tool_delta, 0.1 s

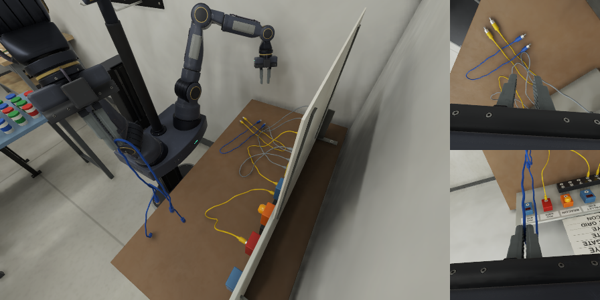R -222 262 258, 30 91 -27, 66 0 75, 3. L 177 595 989, 1 95 -30, 100 0 3, 25. Base. Camera 1652, -5 76 65, 100 6 0

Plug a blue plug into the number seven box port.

R500500500500500500497 L500500500 B500500500
